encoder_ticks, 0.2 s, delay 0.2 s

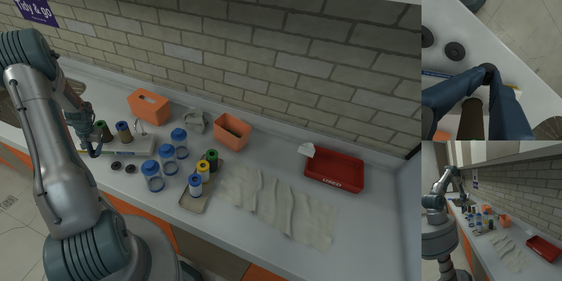R joints -58 48 103 23 25 8, 294 503 102, -10 16 -98, -49 85 19, 14. Torso joints 391. Base. Camera 49 -263 901, 56 33 -76, 53 -85 1
1387,2596,3225,2313,2334,2134,14,391,0,0,2048

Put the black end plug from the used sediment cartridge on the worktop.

1387,2670,3207,2366,2280,2075,5,391,0,0,2048
